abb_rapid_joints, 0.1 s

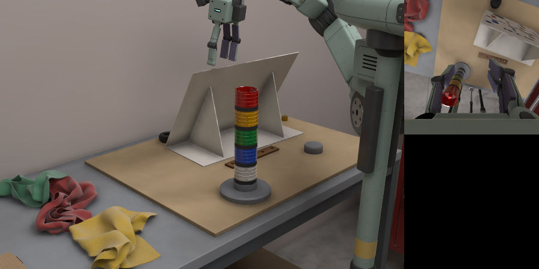R joints 25 115 -54 104 -62 111 65, 554 228 337, 12 7 -99, 47 -88 -1, 70. Torso joints 583. Base. Camera -564 902 613, 82 -45 -35, -49 -87 -2
MoveAbsJ [25.0,114.7,-53.6,104.2,-61.7,111.3,64.6], vmax, fine, tool0;
g_MoveTo 70.3;
Set_torso [582.7];
Set_base [0.0,0.0,0.0];

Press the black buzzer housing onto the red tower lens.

MoveAbsJ [24.1,113.8,-58.4,97.5,-66.1,111.5,56.8], vmax, fine, tool0;
Set_torso [583.6];
